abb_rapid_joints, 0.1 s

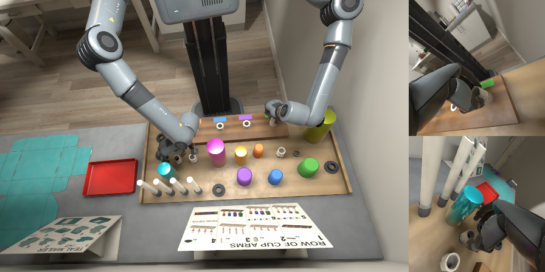R joints 86 29 -127 74 -98 68 -29, 509 -193 102, 0 0 -100, 16 -99 0, 50, tips 17 14 124, 27 80 125, 6 81 124, -16 80 121. L joints 39 57 -69 76 -85 87 34, 391 253 104, 2 -1 -100, 97 22 2, 21, tips 16 -27 123, 25 -66 125, 6 -63 124, -13 -41 58. Torso joints 823. Base. Camera 848 23 948, -44 -9 -89, 8 99 -14
T_ROB_R: MoveAbsJ [86.0,28.6,-127.4,74.4,-98.2,67.8,-28.7], vmax, fine, tool0;
T_ROB_R: g_MoveTo 50.0;
T_ROB_R: Set_thumb [17.3,13.7,123.8];
T_ROB_R: Set_index [26.6,79.9,124.8];
T_ROB_R: Set_middle [5.6,80.5,124.4];
T_ROB_R: Set_ring [-15.6,80.3,121.2];
T_ROB_L: MoveAbsJ [38.7,56.7,-68.8,76.1,-84.9,86.9,34.0], vmax, fine, tool0;
T_ROB_L: g_MoveTo 20.8;
T_ROB_L: Set_thumb [15.7,-26.9,123.5];
T_ROB_L: Set_index [25.2,-65.5,124.7];
T_ROB_L: Set_middle [5.6,-62.8,123.7];
T_ROB_L: Set_ring [-13.3,-40.7,58.3];
Set_torso [822.7];
Set_base [0.0,0.0,0.0];

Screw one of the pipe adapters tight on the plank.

T_ROB_R: MoveAbsJ [86.1,28.6,-127.4,74.5,-98.2,67.8,-28.6], vmax, fine, tool0;
T_ROB_R: g_MoveTo 50.3;
T_ROB_R: Set_thumb [17.2,13.6,123.8];
T_ROB_R: Set_index [26.5,80.5,124.8];
T_ROB_R: Set_middle [5.6,80.9,124.7];
T_ROB_R: Set_ring [-15.8,80.0,121.1];
T_ROB_L: MoveAbsJ [44.5,53.9,-75.2,78.5,-95.0,92.6,19.4], vmax, fine, tool0;
T_ROB_L: g_MoveTo 6.3;
T_ROB_L: Set_thumb [18.8,-47.6,117.5];
T_ROB_L: Set_index [24.4,-53.6,121.2];
T_ROB_L: Set_middle [5.6,-54.7,120.4];
T_ROB_L: Set_ring [-13.2,-41.1,57.4];
